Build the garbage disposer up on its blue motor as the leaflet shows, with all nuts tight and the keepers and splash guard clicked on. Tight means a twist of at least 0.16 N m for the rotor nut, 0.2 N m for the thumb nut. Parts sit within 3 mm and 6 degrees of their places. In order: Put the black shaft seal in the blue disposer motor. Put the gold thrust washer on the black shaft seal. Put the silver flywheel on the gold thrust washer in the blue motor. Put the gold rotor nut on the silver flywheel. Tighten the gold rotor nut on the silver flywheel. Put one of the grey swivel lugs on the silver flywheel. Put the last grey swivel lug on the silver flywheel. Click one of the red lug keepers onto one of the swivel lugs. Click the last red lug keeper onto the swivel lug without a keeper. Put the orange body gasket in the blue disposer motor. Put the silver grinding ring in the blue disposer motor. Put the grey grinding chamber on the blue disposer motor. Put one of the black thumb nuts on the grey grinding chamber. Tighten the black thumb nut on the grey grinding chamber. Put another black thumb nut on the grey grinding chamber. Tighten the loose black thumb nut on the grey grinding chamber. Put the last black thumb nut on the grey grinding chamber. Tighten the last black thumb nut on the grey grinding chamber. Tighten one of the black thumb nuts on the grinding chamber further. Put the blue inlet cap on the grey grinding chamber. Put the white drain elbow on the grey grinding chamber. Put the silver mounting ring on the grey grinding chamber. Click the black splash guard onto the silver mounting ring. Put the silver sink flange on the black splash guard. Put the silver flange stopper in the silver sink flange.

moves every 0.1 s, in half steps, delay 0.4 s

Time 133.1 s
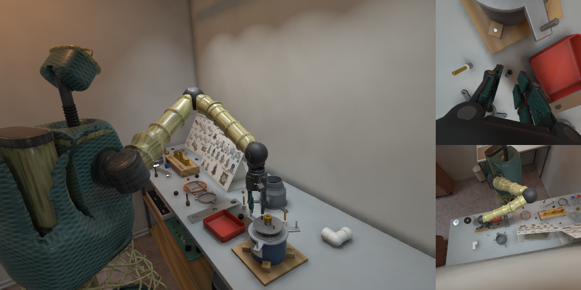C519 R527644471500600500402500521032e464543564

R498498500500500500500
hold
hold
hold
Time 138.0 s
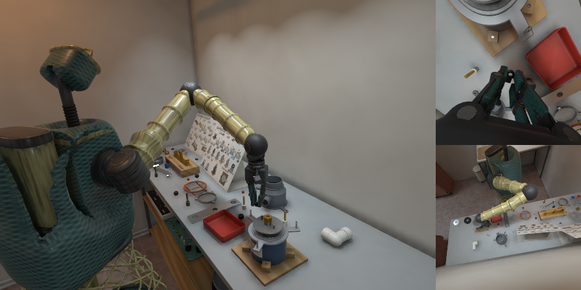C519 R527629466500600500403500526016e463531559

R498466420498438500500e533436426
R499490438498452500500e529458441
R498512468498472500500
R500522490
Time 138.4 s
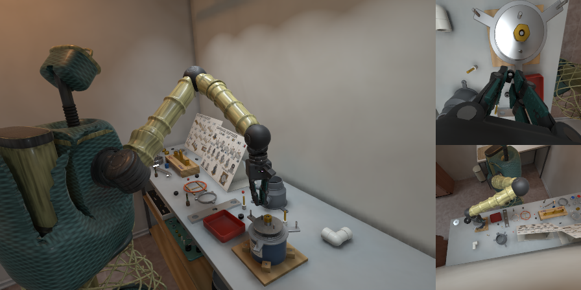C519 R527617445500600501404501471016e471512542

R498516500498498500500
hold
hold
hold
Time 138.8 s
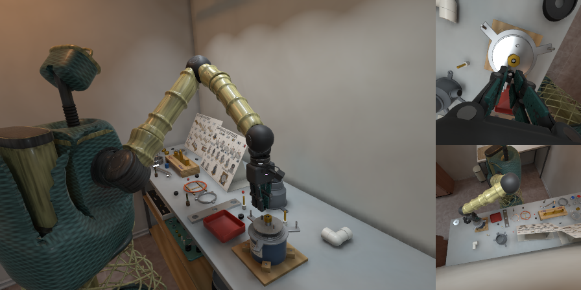C519 R526618437500600500414500450016e476507533

hold
hold
hold
R496510506
R493522512
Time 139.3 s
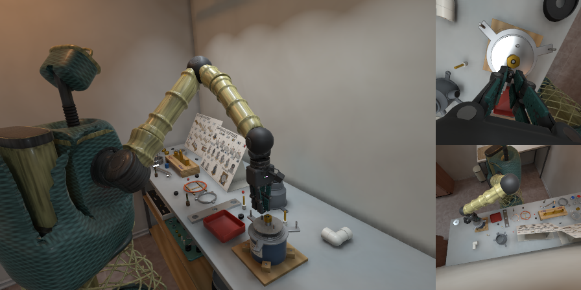C519 R526618437500600500414500449016e477507533

R493528512
R494526508e510512504
R498524502e512512501
R500520502e510508498
R498514502
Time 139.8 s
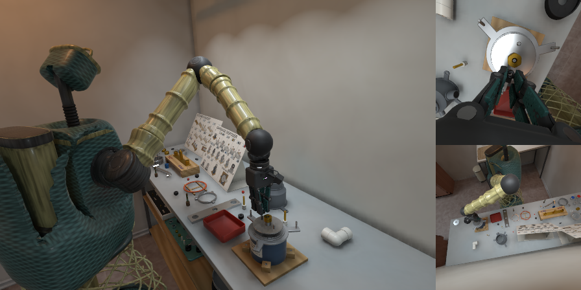C519 R525622439500600500414500450016e477508534

R498506502
R498502502
hold
hold
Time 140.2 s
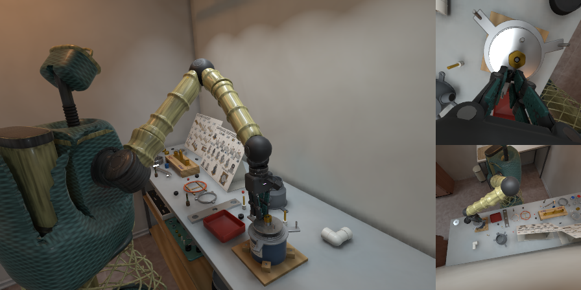C519 R525627439500600500414500450016e479510534

R498500502500500500515
R498500502500500500510
hold
hold
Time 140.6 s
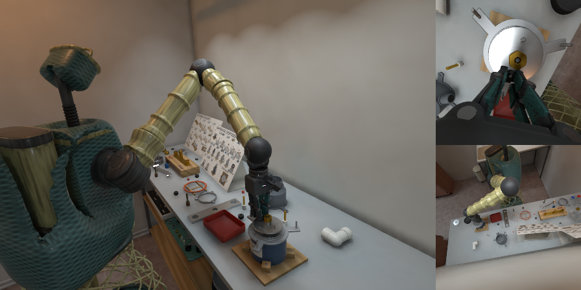C519 R525628439500600500414500450016e479510534

hold
hold
hold
hold
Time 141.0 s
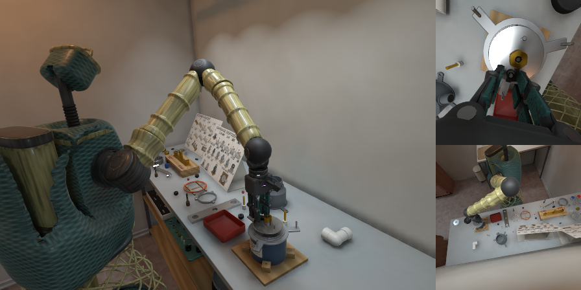C519 R525628440500600500414500450026e479510534

Re500488490
Re495470474
Re490458464
Re488456461
Re490466468
hold
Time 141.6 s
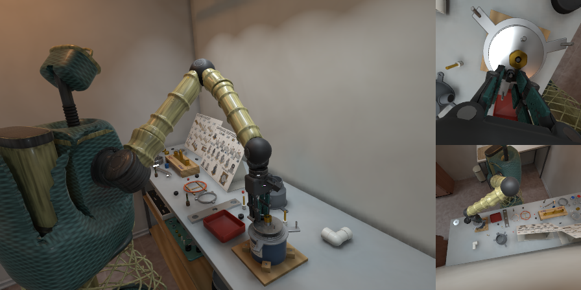C519 R525628439500600500414500450026e479507531

hold
R500482502
R498462506500498500506
R497440526500490500500e447484525
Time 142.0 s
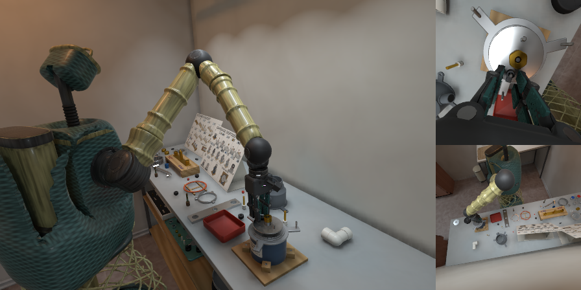C519 R525628439500600500414500450026e477500525

R496434552500480500500e426484540
R496462588500466500500e416490546
R497498614500456500500e418498548
R498516622500452502500e424502544
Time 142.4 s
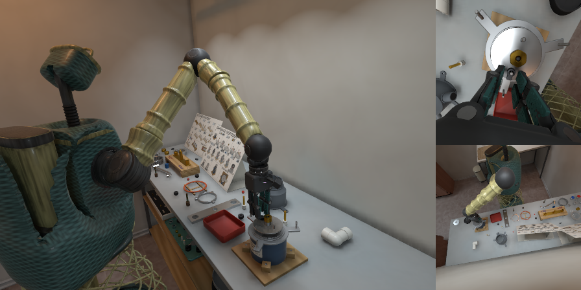C519 R525622441500600500414500448030e470498528

R492518621500450502500e426502538
R482518619502448500500e422500534
R474518619502450500500e419500530
R468518618502450500500e419498522
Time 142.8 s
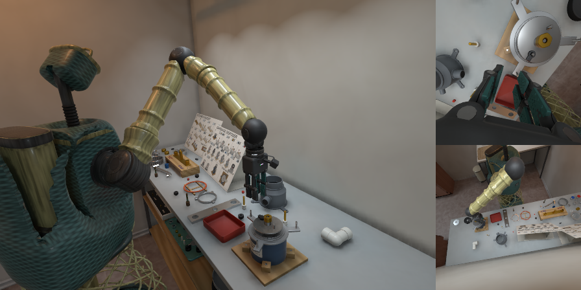C519 R524616461500600499431500427032e452497538

R463518614502450500500e429464483
R457516610502450500500e445426437
R453512610504450500500e462412410
R449512611504450502500e472426413
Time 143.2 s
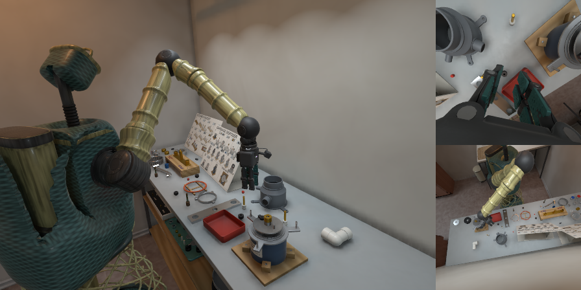C519 R520621487500600499463499407032e434498546

R445510613502450502500e475448435
R441510613502450500500e479460447
R439508609502450500500e480472465
R439508607502450502500e483482477
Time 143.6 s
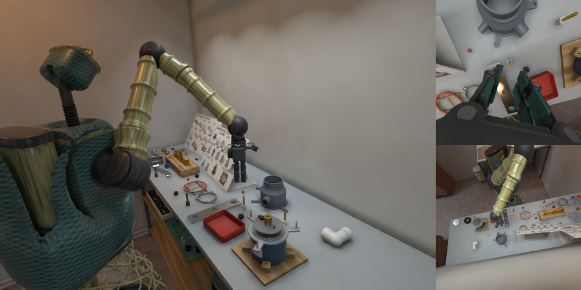C519 R511624511500600499500499400032e424483532

R439508609502450502500e493484478
R439504611502450502500e489492486
R439500613504450502500e499492486
R445500611502450502500e508496494
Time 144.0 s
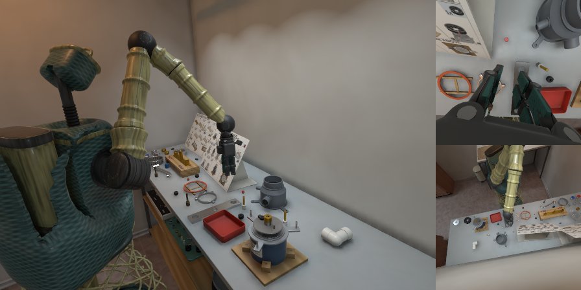C519 R500626532501600499533499406032e419479526

R451504610502450502500e520500499
R451510614502450502500e530506507
R453512616502450502500
R456508618502450502500
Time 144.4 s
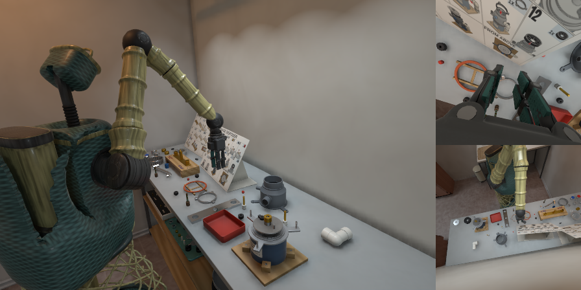C519 R485627559501600499569499428032e416477524

R458506618502450502500e525522529
R458506618502450500500e537524526
R459510616502452500500e532530535
R459510616502452502500e520536541
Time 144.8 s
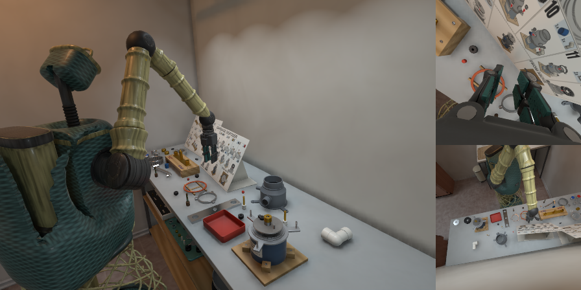C519 R475629583500600499591499458032e419481529

R457508616502450502500e516540545
R459508614502450502500e516544545
R461508614502450502500
R463510614502450500500
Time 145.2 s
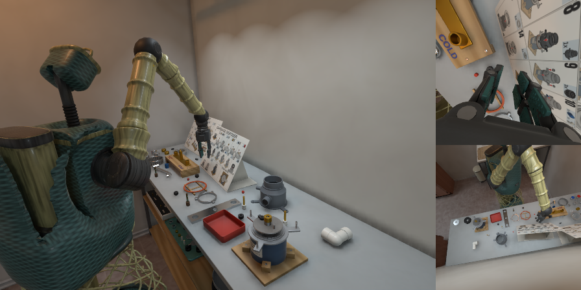C519 R466631609501600499600499494032e424488538

R463510614502450500500
R459512614502452502500e536566548
R459514614502452502500e540574550
R465530608504450500500
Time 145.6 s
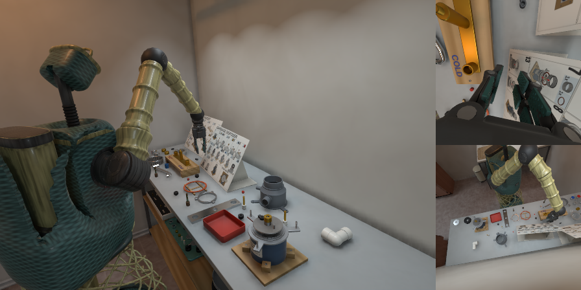C519 R458632631500600499596500527032e426496546

R466550594504454500500
R477564563502472500500
R492568532
R500554510
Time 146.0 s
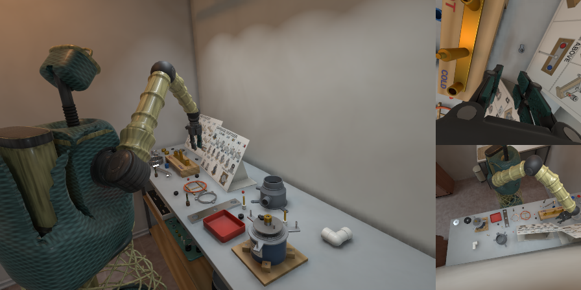C519 R448635659500600499576501565032e433516560

R502536502
R500518498502500500500
R500506498
hold
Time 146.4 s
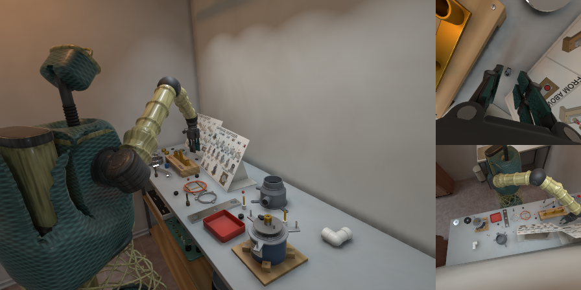C519 R444649670500600499564501577032e434530568

hold
hold
hold
hold
